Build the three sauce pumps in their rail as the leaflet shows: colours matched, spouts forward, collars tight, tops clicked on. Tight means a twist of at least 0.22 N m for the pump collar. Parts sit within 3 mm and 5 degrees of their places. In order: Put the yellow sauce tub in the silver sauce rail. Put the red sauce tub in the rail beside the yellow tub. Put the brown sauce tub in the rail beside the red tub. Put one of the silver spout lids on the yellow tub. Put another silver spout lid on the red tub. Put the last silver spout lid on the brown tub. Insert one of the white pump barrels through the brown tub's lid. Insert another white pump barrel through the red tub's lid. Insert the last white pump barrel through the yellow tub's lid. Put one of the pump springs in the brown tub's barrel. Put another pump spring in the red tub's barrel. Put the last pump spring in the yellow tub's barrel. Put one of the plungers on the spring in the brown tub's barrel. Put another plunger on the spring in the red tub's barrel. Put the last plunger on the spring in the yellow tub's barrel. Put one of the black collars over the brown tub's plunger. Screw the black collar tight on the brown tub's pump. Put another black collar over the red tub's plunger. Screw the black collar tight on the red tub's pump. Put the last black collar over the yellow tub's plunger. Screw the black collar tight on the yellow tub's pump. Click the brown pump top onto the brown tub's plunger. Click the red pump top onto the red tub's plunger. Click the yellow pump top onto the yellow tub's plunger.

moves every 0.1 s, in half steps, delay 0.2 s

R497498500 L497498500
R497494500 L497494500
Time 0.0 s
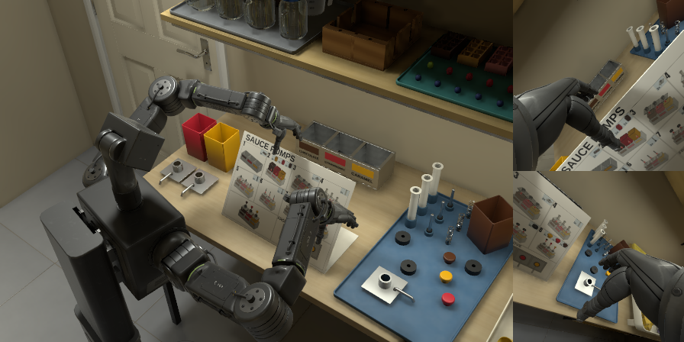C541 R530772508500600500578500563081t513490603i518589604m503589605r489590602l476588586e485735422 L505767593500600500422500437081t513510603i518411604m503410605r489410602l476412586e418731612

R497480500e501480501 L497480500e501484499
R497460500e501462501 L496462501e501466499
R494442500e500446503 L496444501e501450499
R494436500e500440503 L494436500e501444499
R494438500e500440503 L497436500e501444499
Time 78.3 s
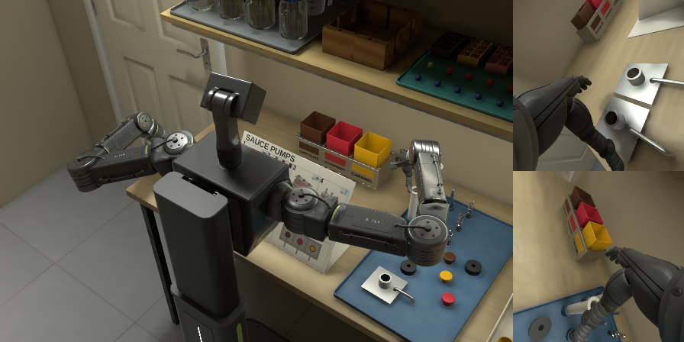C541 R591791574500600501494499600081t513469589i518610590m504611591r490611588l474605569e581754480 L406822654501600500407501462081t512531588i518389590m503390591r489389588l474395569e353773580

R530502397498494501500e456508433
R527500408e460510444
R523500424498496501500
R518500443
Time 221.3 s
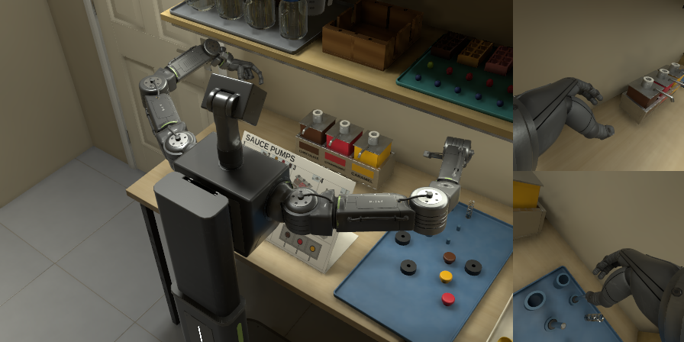C541 R632804590499600501543500590032t512517604i520562605m506562605r492534555l482533550e587753503 L479781700539577449420500440049t513492604i520430606m505430606r492466555l482467550e400752648

R570538450499506498500
R548546463
R526546478
R512540488501502497500
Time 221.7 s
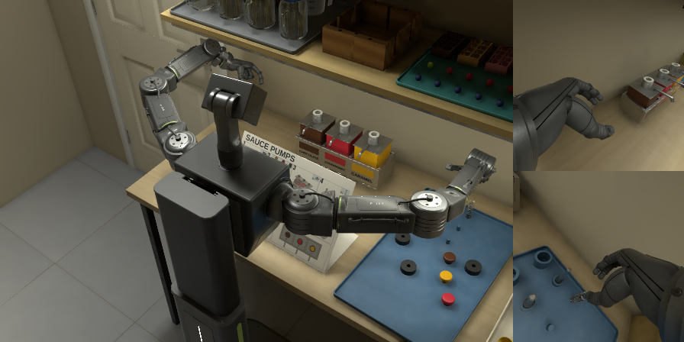C541 R646810580499600500546500589032t512517604i520562605m506562605r492534555l482533550e587757504 L479781700539577449420500440049t513492604i520430606m505430606r492466555l482467550e400752648

R502526496
hold
hold
hold
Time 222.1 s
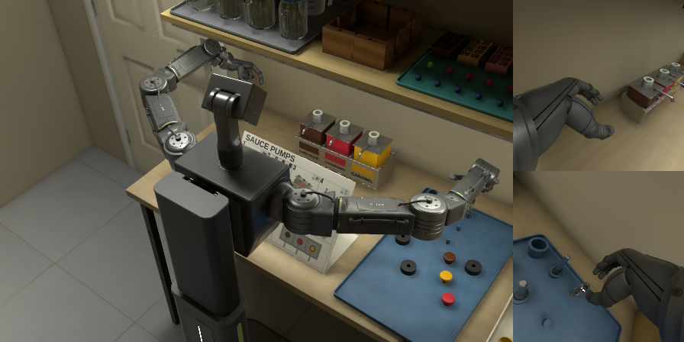C541 R649817579500600500547500588032t512517604i520562605m506562605r492534555l482533550e587760505 L479781700539577449420500440049t513492604i520430606m505430606r492466555l482467550e400752648

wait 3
R497498499
R496498500
hold
R497498499
hold
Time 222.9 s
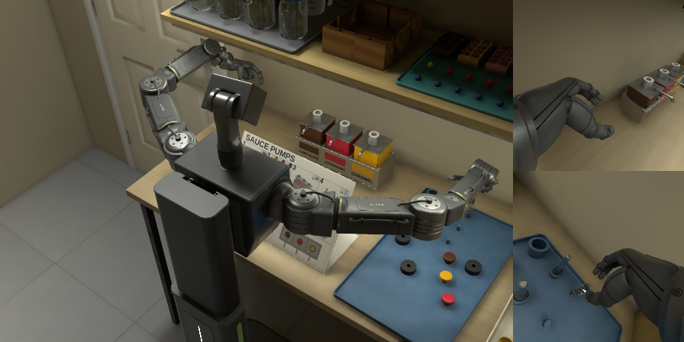C541 R648817579500600500547500588032t512517604i520562605m506562605r492534555l482533550e587761505 L479781700539577449420500440049t513492604i520430606m505430606r492466555l482467550e400752648

hold
R499504498
R499512498
R501522497e500504512
R501530497
R501532497
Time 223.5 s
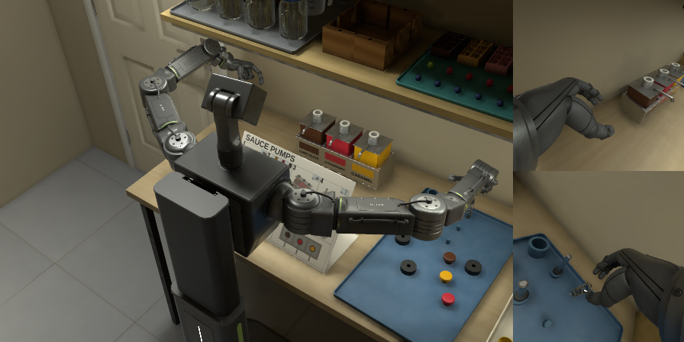C541 R648818579500600500547500588032t512517604i520562605m506562605r492534555l482533550e587761505 L479781700539577449420500440049t513492604i520430606m505430606r492466555l482467550e400752648

R501530497
R499524498
R499518498
hold
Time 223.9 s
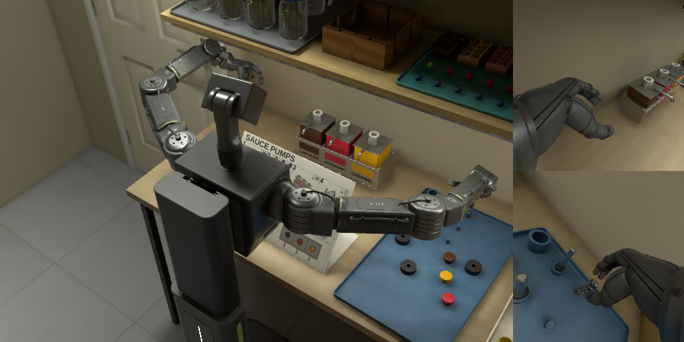C541 R649823579500600500547500588032t512517604i520562605m506562605r492534555l482533550e587762507 L479781700539577449420500440049t513492604i520430606m505430606r492466555l482467550e400751648

hold
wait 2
Rt500504500i500495500m500495500
hold
Rt500504500m500495500
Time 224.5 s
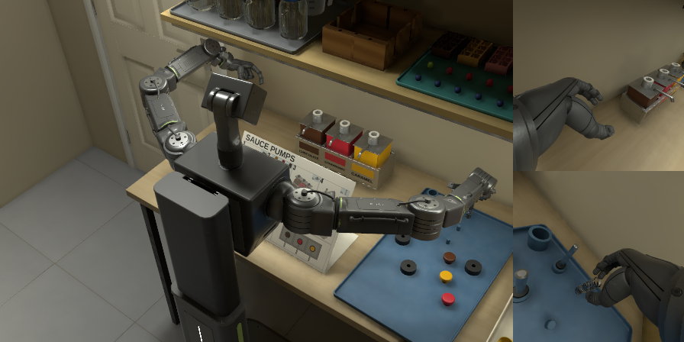C541 R649825579500600500547500588032t512517604i520562605m506562605r492534555l482533550e587763508 L479781700539577449420500440049t513492604i520430606m505430606r492466555l482467550e400751648

Rt500503500i500495500m500495500
Rt500503500m500495500
Rt500503500i500495500m500495500
Rt500503500i500495500m500495500
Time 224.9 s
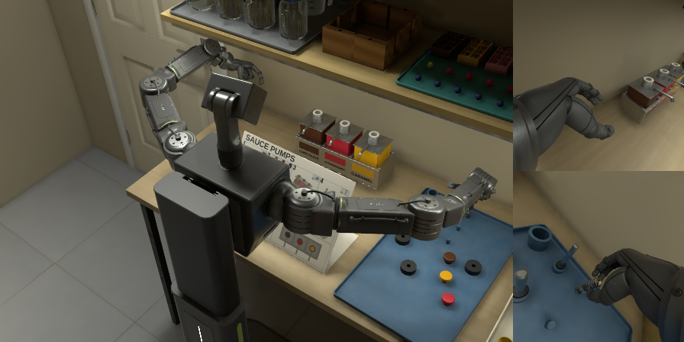C541 R649825579500600500547500588022t513522604i520556605m506556605r492534555l482533550e587763508 L479781700539577449420500440049t513492604i520430606m505430606r492466555l482467550e400751648

Rt500503500i500495500m500495500
Rt500503500i500495500m500495500
Rt500499500i499500500m500494500
Rt500502499i499498499m499499499
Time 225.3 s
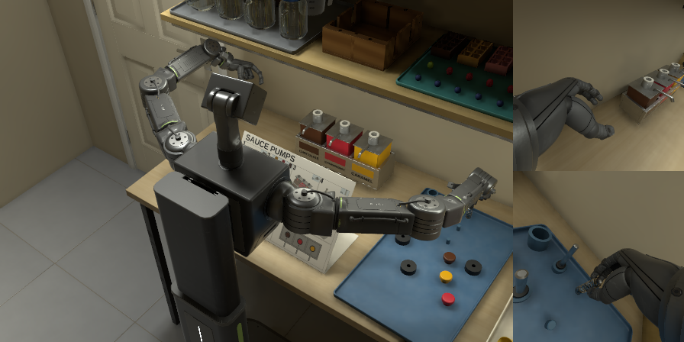C541 R649825579500600500547500588013t513524604i520551606m506549605r492534555l482533550e587763508 L479781700539577449420500440049t513492604i520430606m505430606r492466555l482467550e400751648

Rt501507498i499497498m499498498r500500499l500500499
Rt501509498i500496499r500500497l500500498
Rt500507499i500497500
Ri499496499l500500498
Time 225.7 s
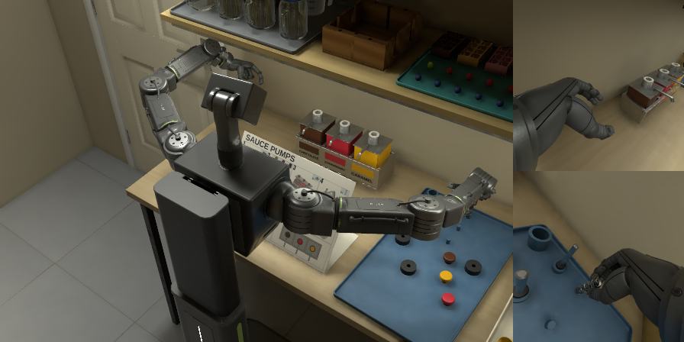C541 R649825579500600500547500588012t513524604i520549605m505547605r492534555l482533550e587763508 L479781700539577449420500440049t513492604i520430606m505430606r492466555l482467550e400751648

Rr500500498l500500498
R497496499r500500498
R499480498t501507498r500500498l501501498
R499458498r500501498
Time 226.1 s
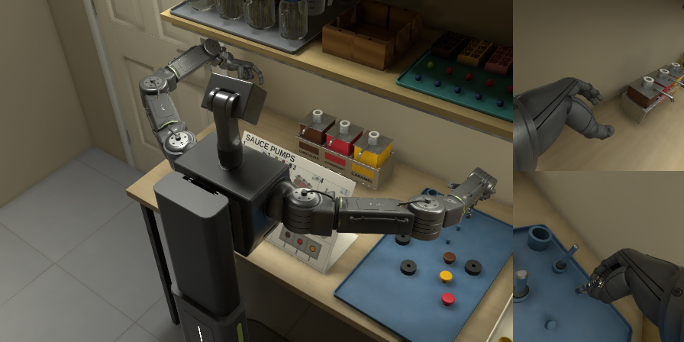C541 R649825579500600500547500588011t512525604i520549605m505547605r492534552l482533547e587763508 L479781700539577449420500440049t513492604i520430606m505430606r492466555l482467550e400751648

R497428499
R494408501498500501500m500497499l500501499
R478404513498498501500r499501499
R458412527498496501500i499495499l500500499
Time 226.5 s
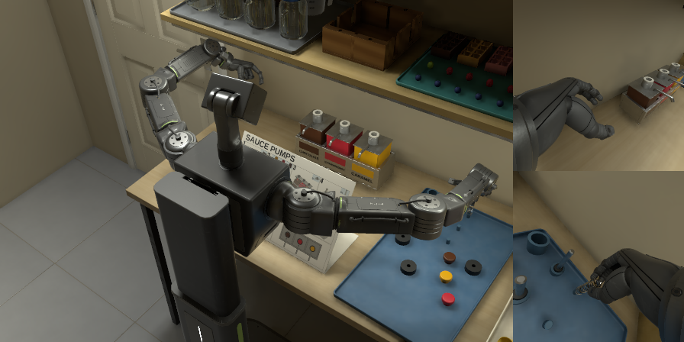C541 R649820579500600500547500588010t513525604i520549605m505547605r492535550l483534545e587761506 L479781700539577449420500440049t513492604i520430606m505430606r492466555l482467550e400751648

R438426541500492500500t500508498i499495498r500501499l500500499
R426438548501490502500r500501499e498470497
R417444553501490502500r500501499l500500499e499470503
R411444554501488502500r500500499
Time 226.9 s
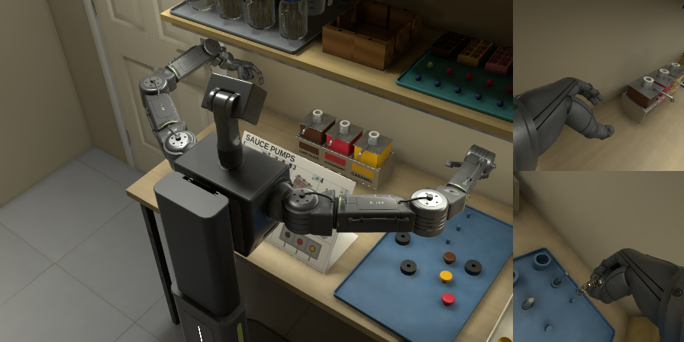C541 R643805583500600499545500589010t513525604i520549606m505547605r491535549l482535544e587756504 L479781700539577449420500440049t513492604i520430606m505430606r492466555l482467550e400751648

R412444556500488500500r500500499
R415444557500488500500
R415450561500490500500
R415456564501490502500
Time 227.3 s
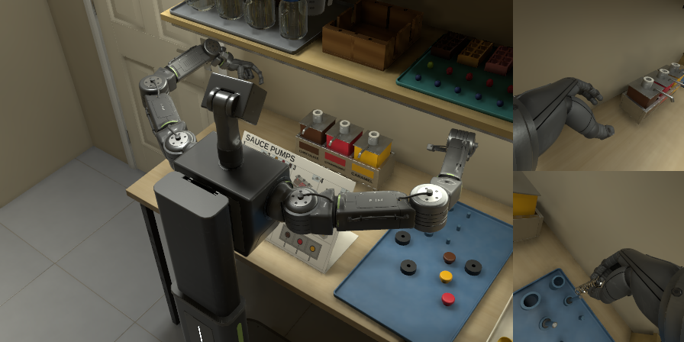C541 R629796592500600500539500592010t512525604i520549605m505547605r492536548l482535543e587751504 L479781700539577449420500440049t513492604i520430606m505430606r492466555l482467550e400751648

R411462566501490502500e499476542
R408466565501490502500e498474548
R408468565500490500500
R408466565500490500500
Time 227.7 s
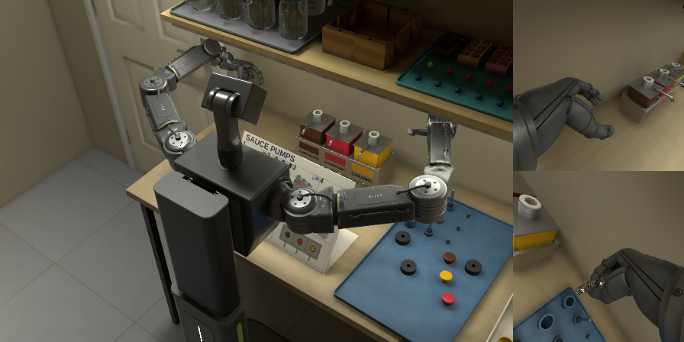C541 R615788603500600500534500594010t512526604i520549605m505547605r492536547l482535543e587747509 L479781700539577449420500440049t513492604i520430606m505430606r492466555l482467550e400751648

R409466567500492500500
R412468568501492502500
R413468569501492502500e487476568
R415468568501492502500e483474570
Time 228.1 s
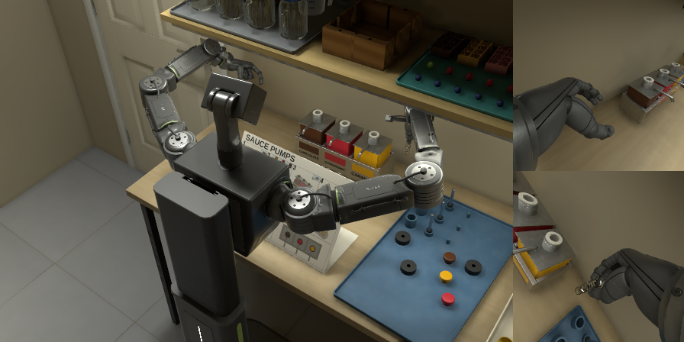C541 R600783615500600500529500596010t512526604i520549605m505547605r492536547l482535543e586743518 L479781700539577449420500440049t513492604i520430606m505430606r492466555l482467550e400751648

R421474563500492500500e479476568
R429484558
R445494548
R461498537
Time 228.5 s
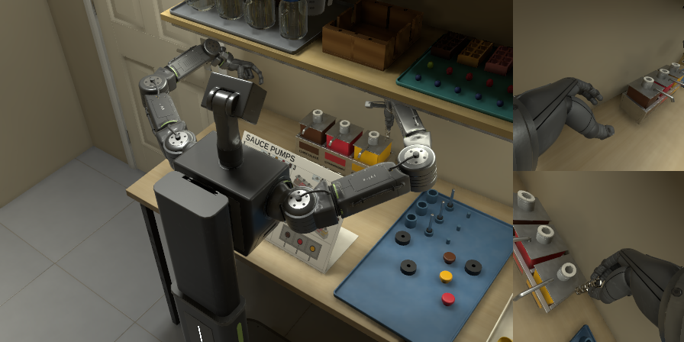C541 R586778627500600499525501597010t512526604i519549605m505547605r492536547l482535543e584739529 L479781700539577449420500440049t513492604i520430606m505430606r492466555l482467550e400751648

R478500522
hold
hold
hold
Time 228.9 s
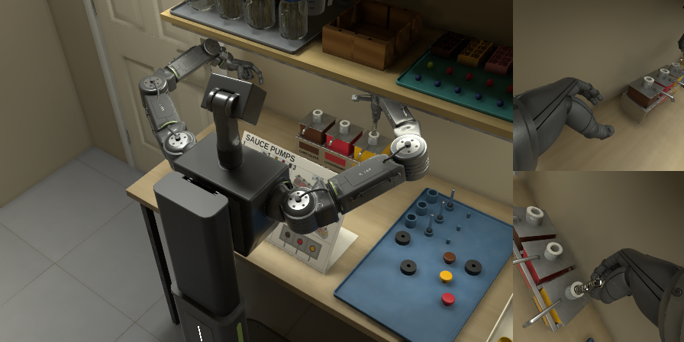C541 R578777634500600499523501597010t512526604i519549605m505547605r492536547l482535543e581738536 L479781700539577449420500440049t513492604i520430606m505430606r492466555l482467550e400752648

hold
hold
hold
R501500495
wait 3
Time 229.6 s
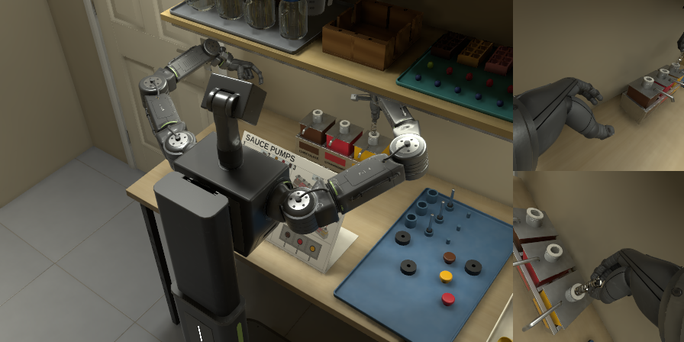C541 R578777635500600500523500597010t512526604i519549605m505547605r492536547l482535543e581738537 L479781700539576448420500440049t513492604i520430606m505430606r492466555l482467550e400752648

hold
R503498498
R507500500
R508502502
hold
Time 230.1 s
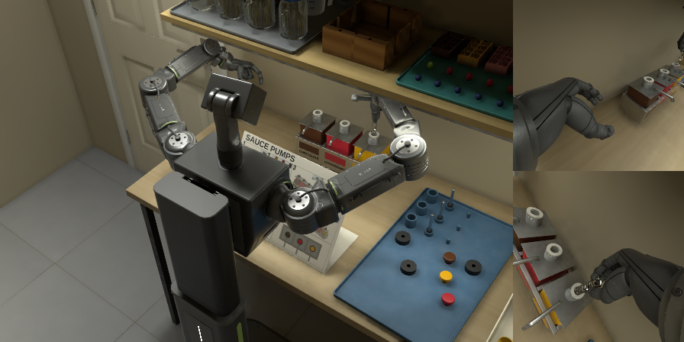C541 R578777634500600500523500597010t512526604i519549605m505547605r492536547l482535543e581738536 L479781700539576449420500440049t513492604i520430606m505430606r492466555l482467550e400752648

R502504499
R501504497
R501506497
R501508497
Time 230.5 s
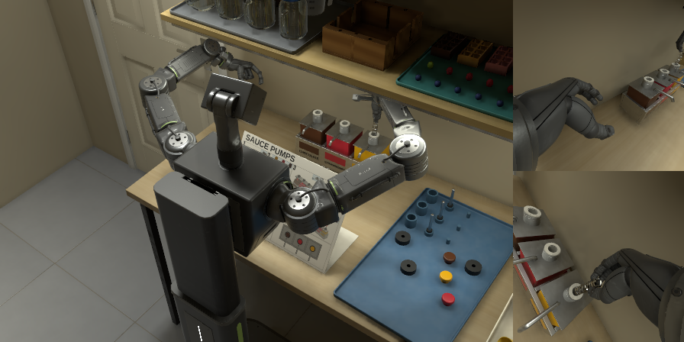C541 R579778635500600500523500597010t512526604i519549605m505547605r492536547l482535543e581739537 L479781700539576449420500440049t513492604i520430606m505430606r492466555l482467550e400752648

R501510497
R499510498
R498510497
R498510497
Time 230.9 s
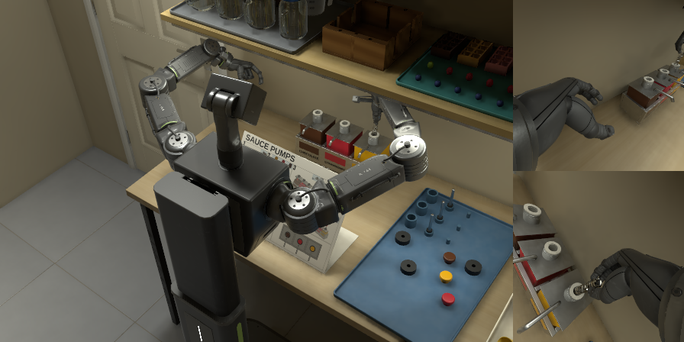C541 R579779635500600500523501597010t512526604i519549605m505547605r492536547l482535543e581739537 L479781700539576449420500440049t513492604i520430606m505430606r492466555l482467550e400752648

R498510497
R501498497
hold
hold
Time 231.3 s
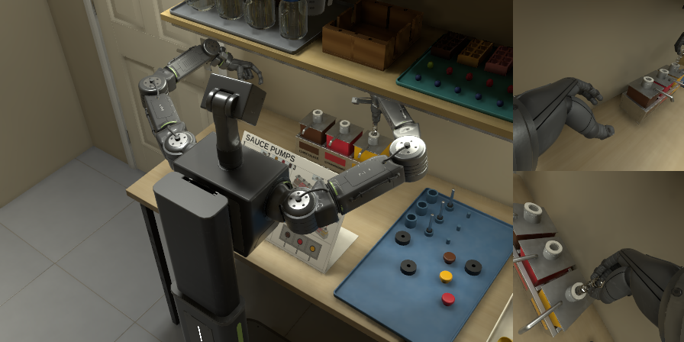C541 R579780635500600500523500597010t512525604i519549605m505547605r492536547l482535543e581740537 L479781700539576449420501440049t513492604i520430606m505430606r492466555l482467550e400752648

hold
hold
hold
hold
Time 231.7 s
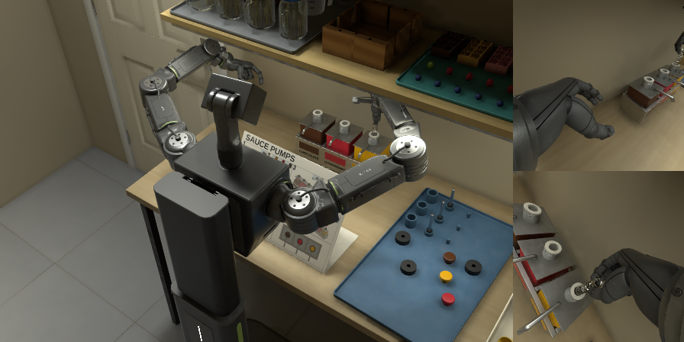C541 R579780635500600500523501597010t512525604i519549605m505547605r492536547l482535543e581740537 L479781700539576448420500440049t513492604i520430606m505430606r492466555l482467550e400752648

R500502496
R500504496
R499508494
R500510496
R501514497
R501498497
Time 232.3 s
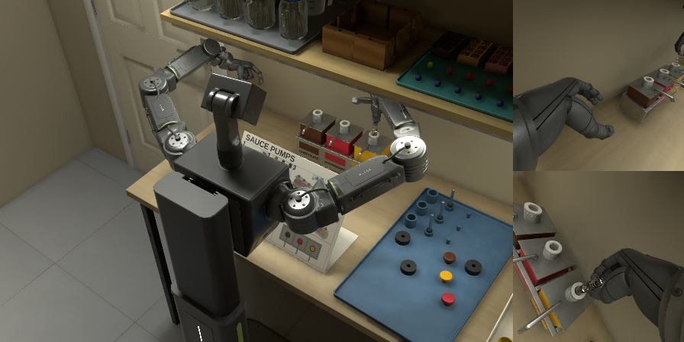C541 R579780635500600500523500597010t512525604i519549605m505547605r492536547l482535543e581740537 L479781700539576449420500440049t513492604i520430606m505430606r492466555l482467550e400752648

hold
Rt502509498l500501499
hold
hold
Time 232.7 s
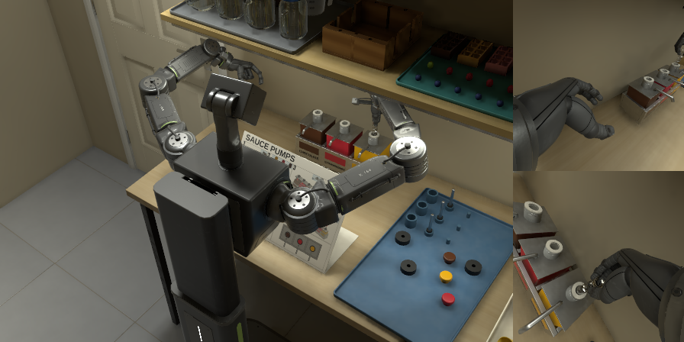C541 R579781635500600500523501597010t512526604i519549605m505547605r492536547l482535543e581740537 L479781700539576448420500440049t513492604i520430606m505430606r492466555l482467550e400752649

hold
hold
R498500497
R495500496
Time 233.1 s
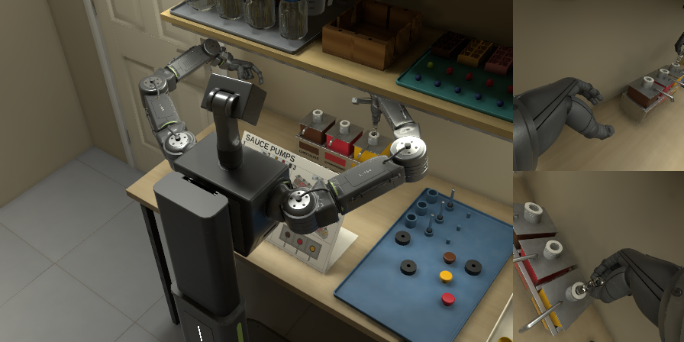C541 R579780635500600500523500597010t513526604i520549605m505547605r492536547l481536542e581740537 L479781700539576449420500440049t513492604i520430606m505430606r492466555l482467550e400752648

hold
hold
R501502497
R501504497
R499508498
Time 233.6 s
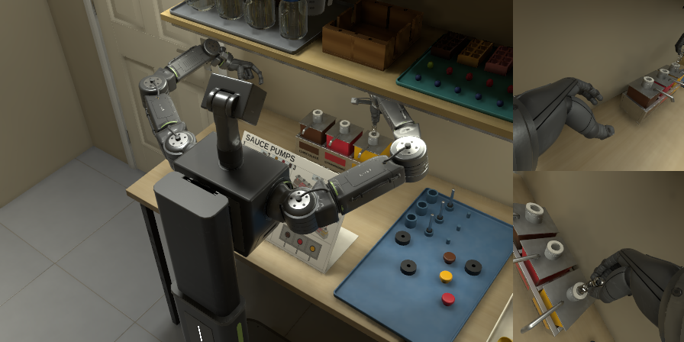C541 R578781635500600500523500597010t513526604i520549605m505547605r492536547l481536542e581740537 L479781700539576449420500440049t513492604i520430606m505430606r492466555l482467550e400752648

R498510497
R498510497t500508498
R500510496
R501510497
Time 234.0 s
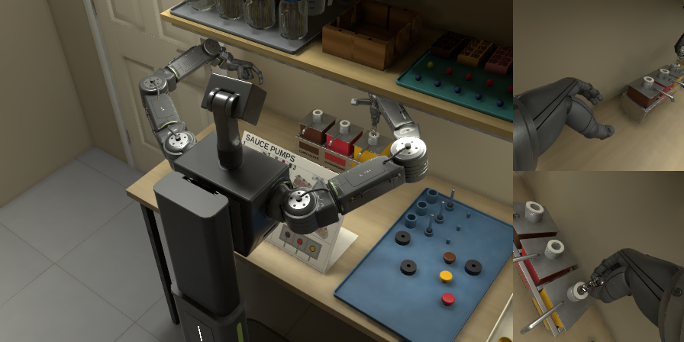C541 R578782635500600500523501597010t513526604i520549605m505547605r492536547l481536542e581741537 L479781700539576449420500440049t513492604i520430606m505430606r492466555l482467550e400752648

R501508497
hold
hold
R500500496
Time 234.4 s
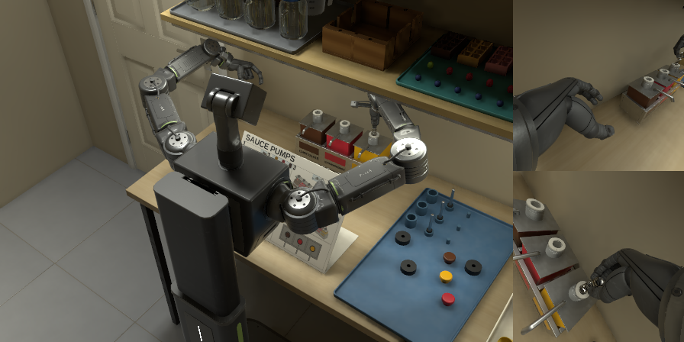C541 R578784635500600500523500597010t512526604i520549605m505547605r492536547l481536542e581741537 L479781700539577449420500440049t513492604i520430606m505430606r492466555l482467550e400752648

hold
hold
R500506496
R500514496
R500524496
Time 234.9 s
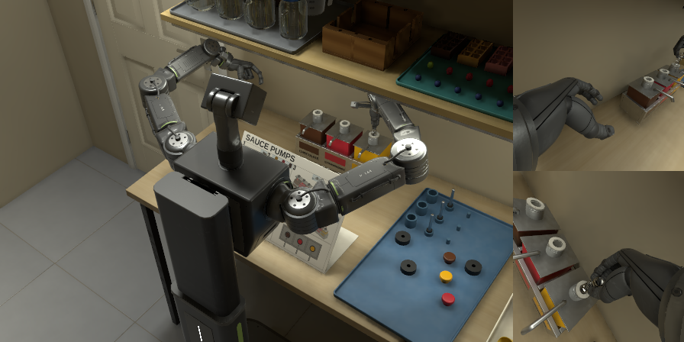C541 R578784635500600500523500597010t512526604i520549605m505547605r492536547l481536542e582742537 L479781700539576449420500440049t513492604i520430606m505430606r492466555l482467550e400752648

R501530497
R501528497
R501522497
R500512496
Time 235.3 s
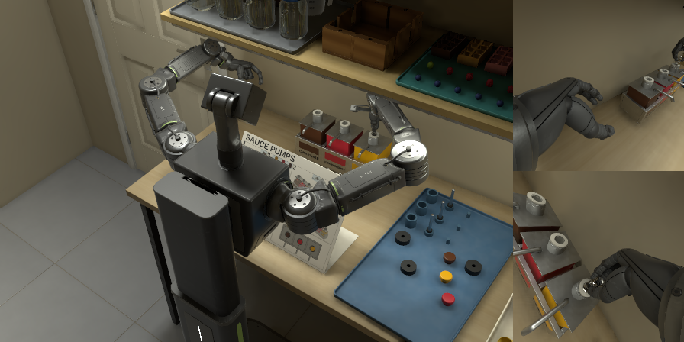C541 R578788635500600499523501597010t512526604i520549605m505547605r492536547l481536542e582743537 L479781700539577449420500440049t513492604i520430606m505430606r492466555l482467550e400752648

R500506496
hold
hold
hold
